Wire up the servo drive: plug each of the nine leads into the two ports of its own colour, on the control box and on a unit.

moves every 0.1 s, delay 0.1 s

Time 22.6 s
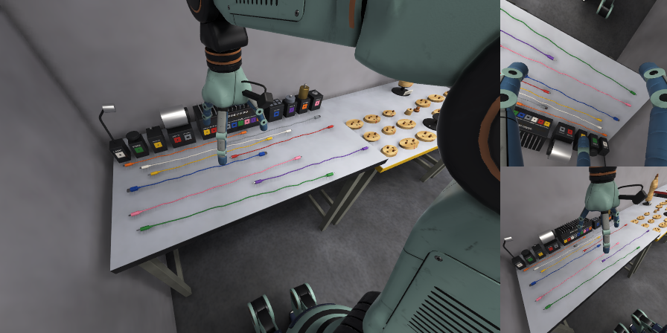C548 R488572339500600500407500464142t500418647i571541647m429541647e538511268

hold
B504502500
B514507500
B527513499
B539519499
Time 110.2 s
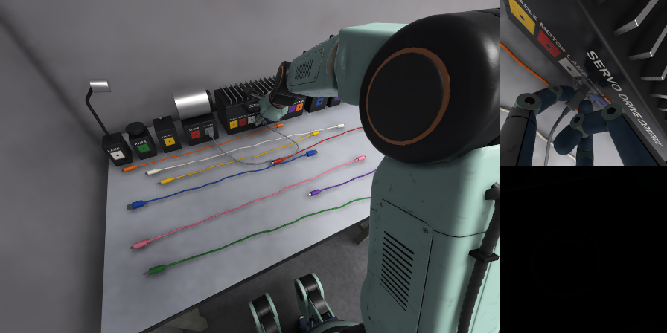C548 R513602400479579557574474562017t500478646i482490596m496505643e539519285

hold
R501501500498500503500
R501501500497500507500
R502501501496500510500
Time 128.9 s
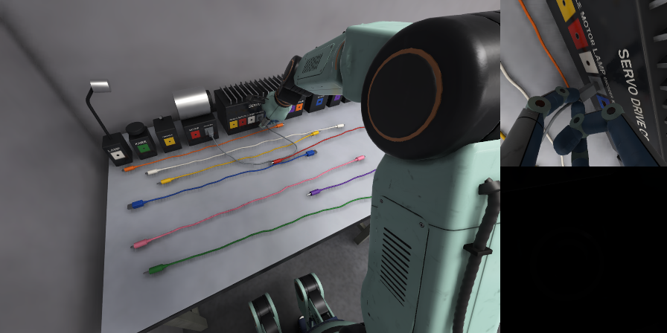C548 R513603398473582549551469580015t500486648i482490595m490498643e540519287

hold
R498502506
hold
R498502506501500500500
hold
hold
R498502506
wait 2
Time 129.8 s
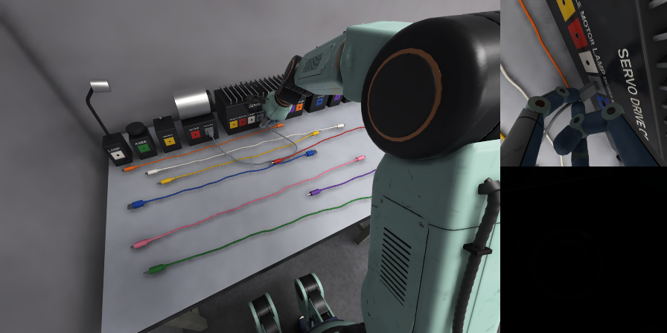C548 R514603398473582549551469580015t500486648i482490595m490498643e540520287

hold
R498501506501497500500
R498501507501495501500
R498502507501494501500
R497502507501494500500
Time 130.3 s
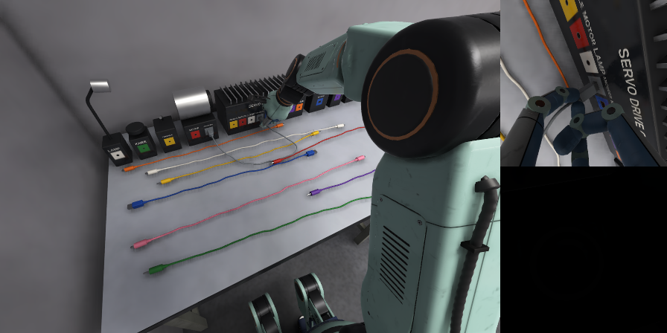C548 R514603398470582548547469583015t500486648i482490595m490498643e541520288

R496502507501495500500
R496503508501497500500
hold
hold
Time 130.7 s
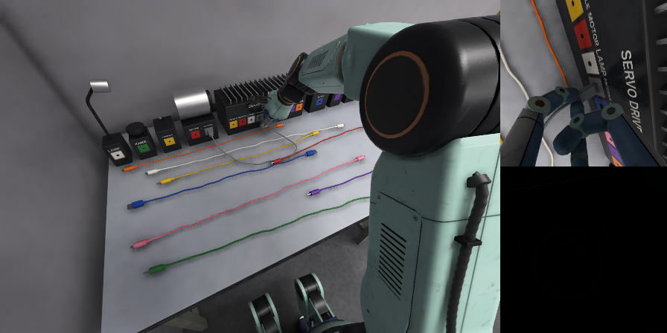C548 R513603399467583546541469586015t500485648i482490595m489496642e541521289

R496503508501500501500
hold
hold
R496503506
R496502505
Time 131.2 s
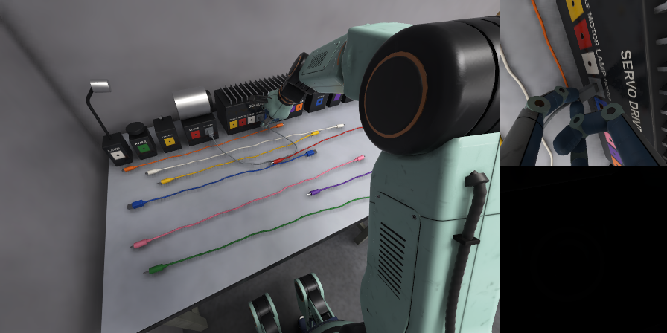C548 R513603399467583546541469586016t500485648i482490595m489496642e541521290

R496503503
R497503502
R498502502
R498502501
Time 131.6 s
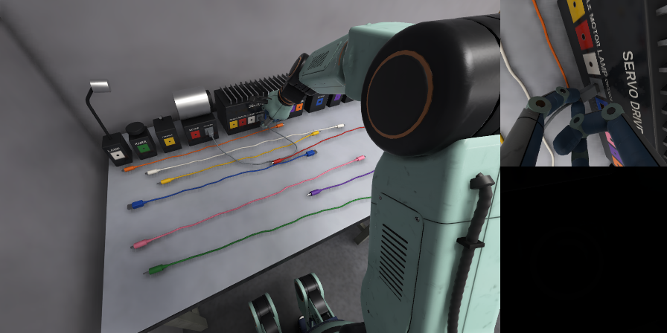C548 R514603398467582546541468586014t500486648i482490595m490498643e541520288

R498502500
R499502500
hold
Rm509501497
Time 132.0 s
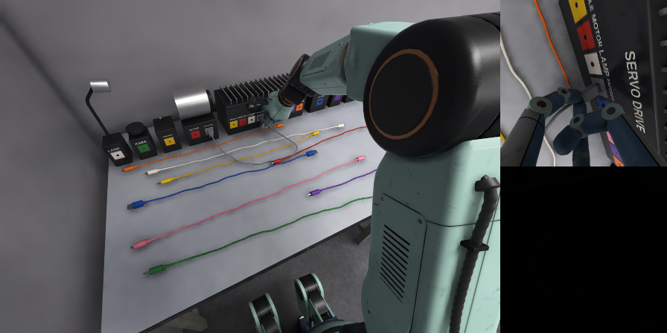C548 R514603397467582546541468585012t500488647i482490595m491500643e541520287

Rt500502499
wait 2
R498501502
R498502503
hold
R497503504
hold
R497503504
hold
R497503505
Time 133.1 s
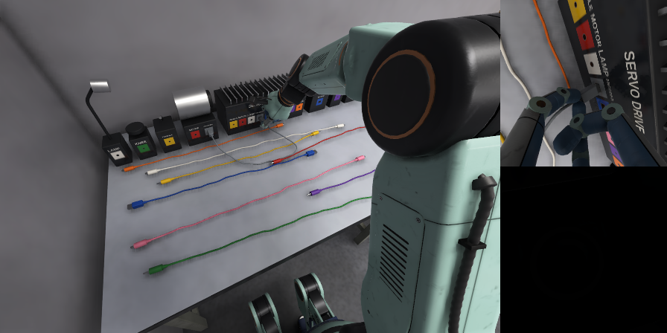C548 R513603398467582546541468586013t500487647i482490595m490499643e541520288

hold
R496504505
hold
R496505505
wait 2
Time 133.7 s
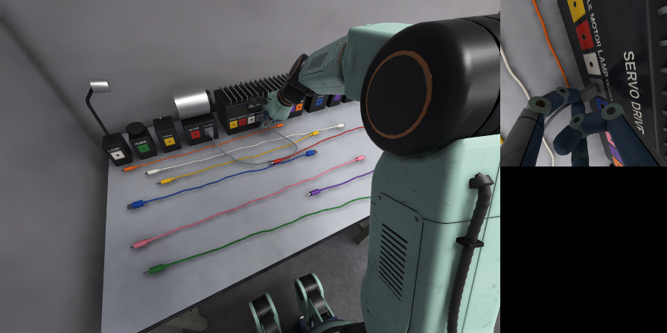C548 R513603398467582546541468586014t500486647i482490595m490498643e541520289

R496504506
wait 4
R497503506
R496503506
hold
hold
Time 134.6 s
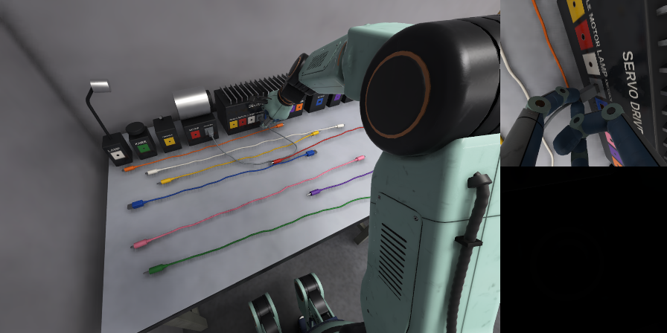C548 R513603398467582546541469586015t500486648i482490595m489497642e541521289

hold
R496503506
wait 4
R497503507
hold
R498503506
R499503506
R499504507
R500504507
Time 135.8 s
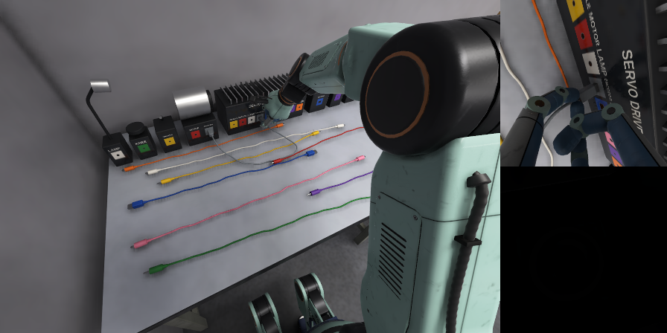C548 R518601396466582546540469586015t500485648i482490595m490496642e546519286

R500503507
R501503507
hold
hold
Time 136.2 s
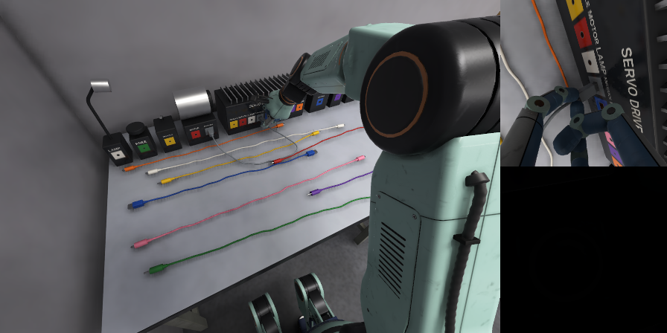C548 R519601396466582545540469586015t500484648i482490595m490496642e546519287

R499503506
R498503506
R497502505
R497502505
R496502505
R496501505
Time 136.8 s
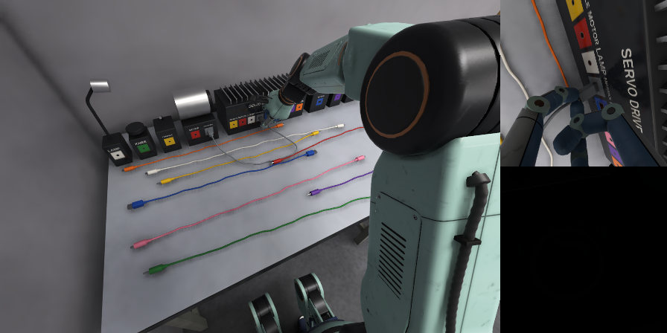C548 R514603399467582546541469586015t500485648i482490595m490496643e541521289

hold
hold
R497500505
hold
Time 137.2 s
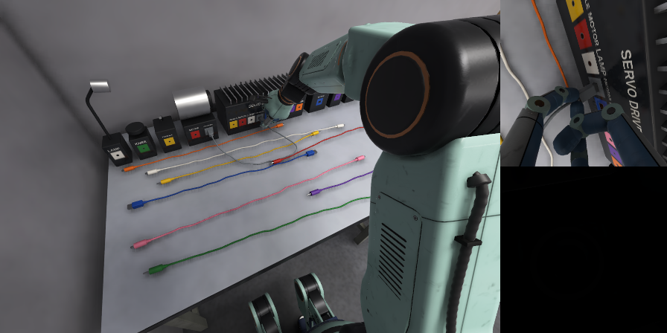C548 R514603398467582546541469586016t500485648i482490595m489496643e541521289

R497500506
hold
hold
R497500505
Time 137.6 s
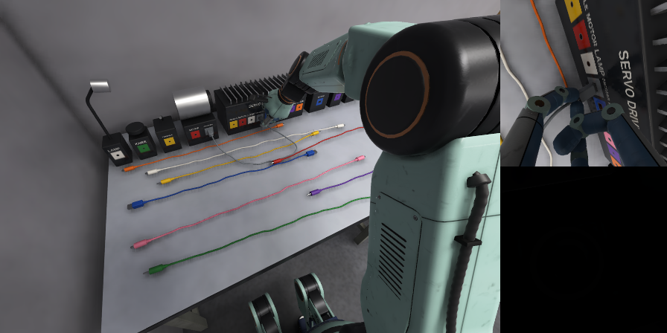C548 R514602399467583546541469586016t500485648i482490595m489496643e541521289

hold
hold
hold
hold
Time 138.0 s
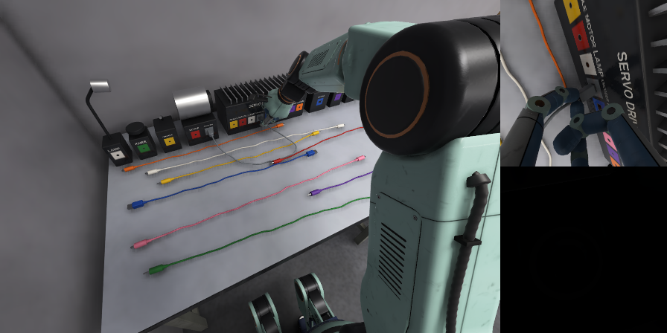C548 R513602399467582546541469586015t500485648i482490595m490496643e541521289

hold
R497501505
R497500505
R497500505
R497500505
hold
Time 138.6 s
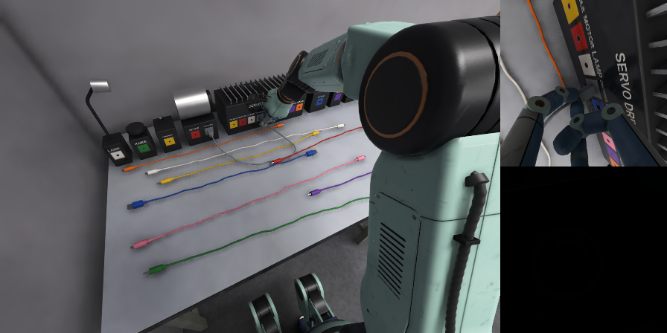C548 R513602399467582546541469586015t500485648i482490595m489496643e541521289

R497500506
hold
hold
R497501506
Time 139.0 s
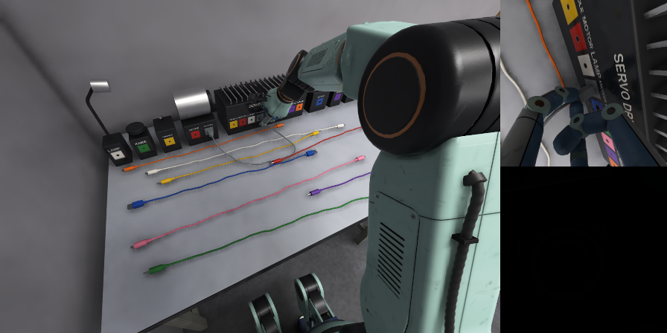C548 R513602399467583546541469586016t500485648i482490595m489496643e541521290

hold
hold
R497502506
R497502507
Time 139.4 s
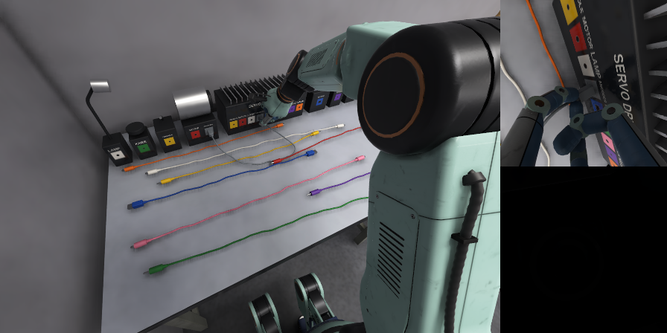C548 R513602400467583546541469586016t500484648i482490595m489495643e541521290

hold
hold
R498502506
R498502504
R499503502
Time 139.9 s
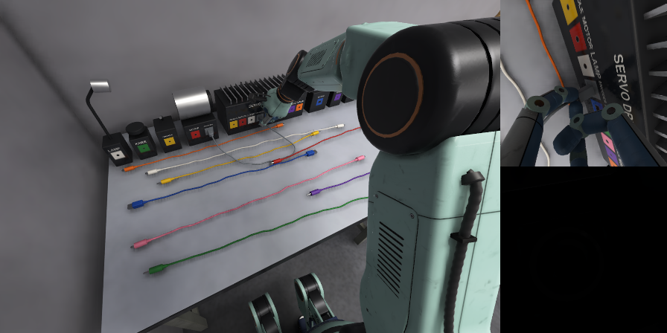C548 R513602400467583546541469586017t500484648i482490595m489495642e541521290

R500503500
R501503499
R501502499
R502502498
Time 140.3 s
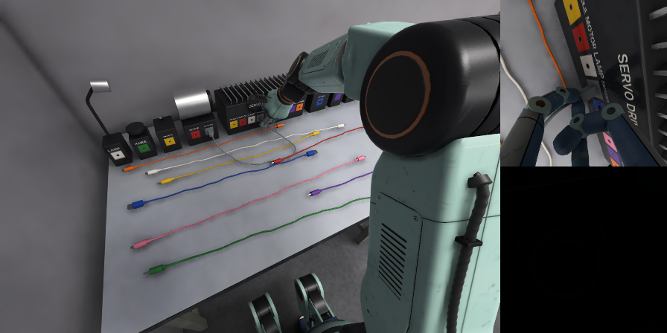C548 R517601395466582546540469586014t500486648i482490595m490498643e546519286

R502502498
R502502498
hold
Rm507498497
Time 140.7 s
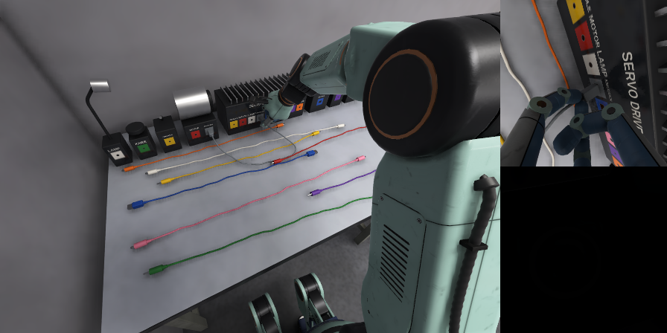C548 R518601394466582546541468586011t500488647i482490595m493502643e546518285

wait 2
R500501499m506497496
hold
R500501499
R500500498
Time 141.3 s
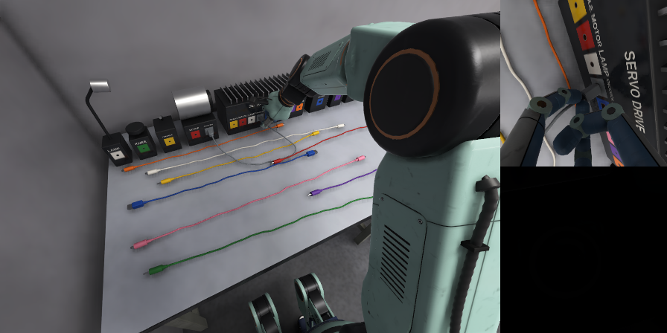C548 R514603397467582547541468585010t500489647i482490595m493502644e541520287

R500500498
R499501498
hold
R500500499
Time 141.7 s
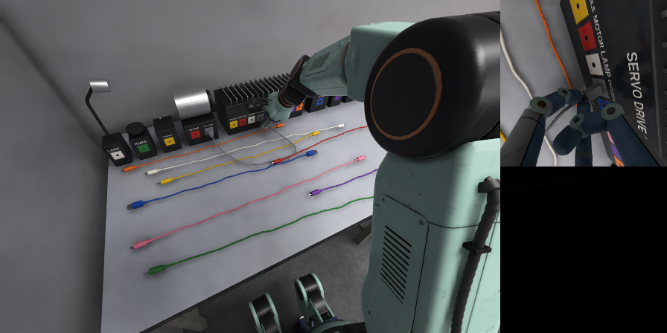C548 R513603396467582547541468585010t500489646i482490595m494504644e541520287

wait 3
R500500501
R499500502
R499499503
R499499504
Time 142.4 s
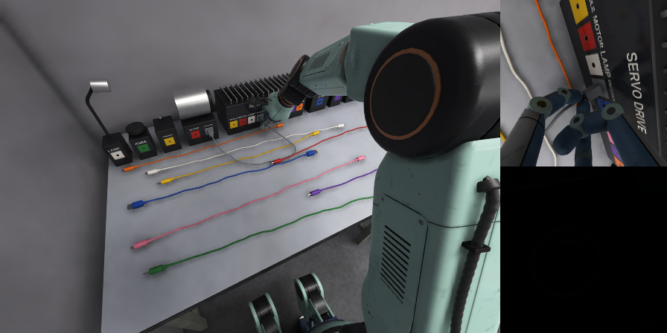C548 R513603397467582547541468585010t500488647i482490595m494503643e541520287

R498499505
R498499505
R498500505
R498500505m507500497
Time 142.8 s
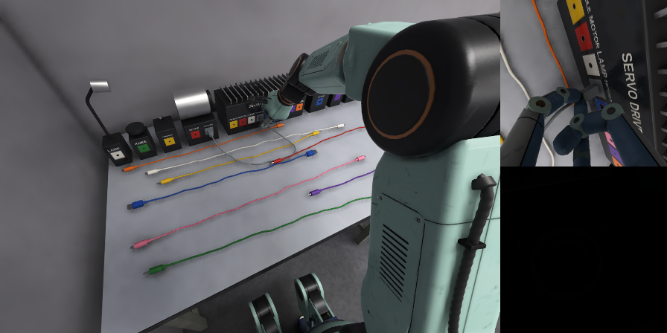C548 R513603398467582546541468586012t500487647i482490595m492500643e541520288

R497500505m508501497
R496500506m508502497
R496500506m508503498
R496500506
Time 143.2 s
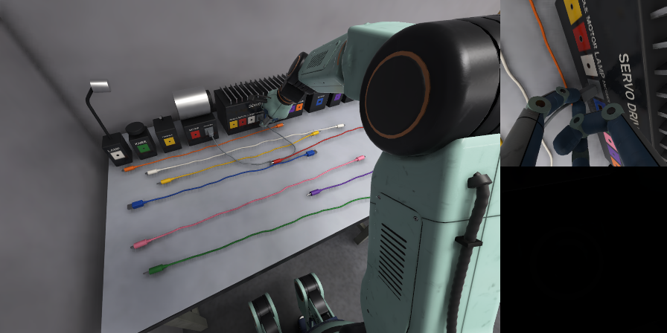C548 R513602399467582546541469586014t500486648i482490595m490498643e541521289

hold
R497501506
hold
hold
hold
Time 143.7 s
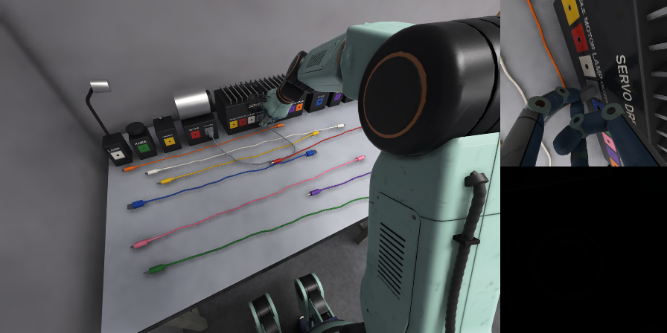C548 R513602399467582546541469586015t500486648i482490595m489496643e541521289

R498501504
R499502502
R500502501
R500502499
R500502498
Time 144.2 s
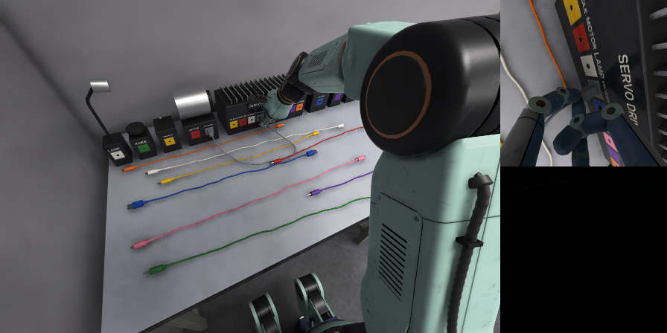C548 R513602398467582546541469586013t500487647i482490595m491498643e541520288

R501501497
hold
hold
Rm506498497
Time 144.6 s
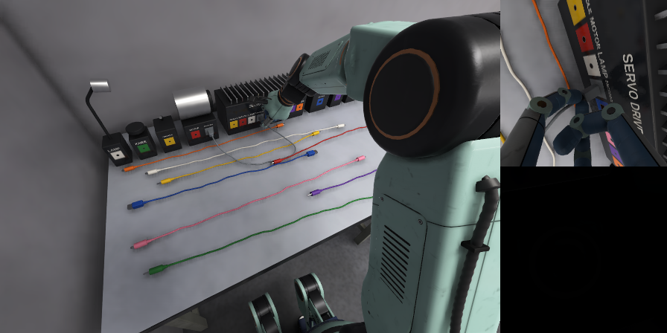C548 R513603397467582547541468585010t500489647i482490595m493502644e541520287

hold
Rt500501500m491505501
Rt500501500m491505499
Rt500499500m491505499
Rt500499500m490506500
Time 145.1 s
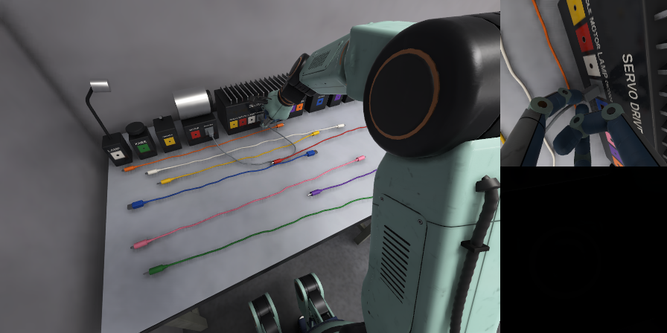C548 R518601394466582546541468586015t500489647i482490595m487505643e546518284

Rm490506501
Rm493504502
Rm497502501
hold
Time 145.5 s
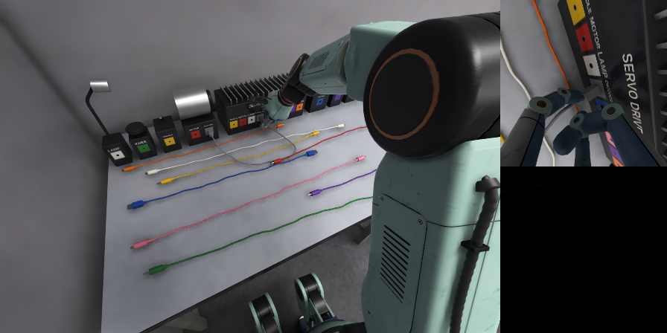C548 R513603397467582547541468585023t500488647i482490595m477511644e541520287

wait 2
R500498498
R500494496
R502486493500505500500
R504481491500510500500m501500501
R506483490500514500500m501501502
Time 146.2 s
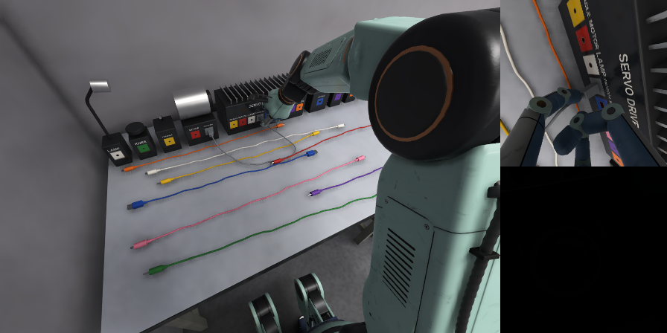C548 R514600395468582548544468584023t500488647i482490595m477511644e541518284

R507488491500517500500
R509494494500518500500m501501501
R511498497500518500500
R514501500500518500500m501500500
